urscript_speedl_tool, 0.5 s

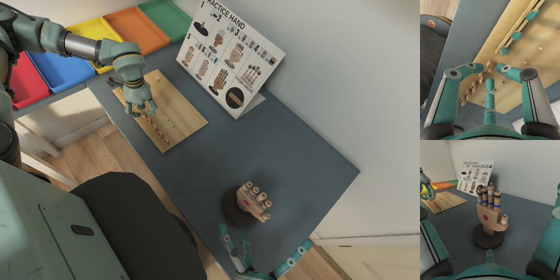R 178 526 34, 16 0 99, 86 50 -14, 142, tips 0 -109 127, 96 55 129, -96 55 129. L -177 638 445, 0 100 0, -26 0 97, 27, tips 0 21 147, 19 -11 146, -19 -10 147. Base. Camera 690, 10 88 46, 99 -11 0

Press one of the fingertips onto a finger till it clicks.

speedl(in_tool([0.000, 0.000, 0.000, 0.00, 0.00, 0.00]), a=5) # right
rq_move(0) # right
set_thumb([0.000, 0.000, 0.000]) # right
set_index([0.000, 0.000, 0.000]) # right
set_middle([0.000, 0.000, 0.000]) # right
speedl(in_tool([-0.002, 0.004, 0.038, -0.01, 0.00, 0.00]), a=5) # left
rq_move(208) # left
set_thumb([0.000, 0.000, 0.000]) # left
set_index([0.000, 0.000, 0.000]) # left
set_middle([0.000, 0.000, 0.000]) # left
set_base([0.000, 0.000, 0.000])
